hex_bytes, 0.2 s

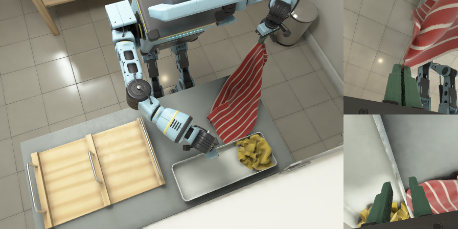R 221 1131 270, 32 94 12, -35 0 94, 26. L 486 1053 793, 0 100 0, -86 0 -50, 2. Base. Camera 1205, 4 94 35, 100 -4 0

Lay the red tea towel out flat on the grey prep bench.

7F083B7F17FA83C778BF4800800800800800800FFF800800800
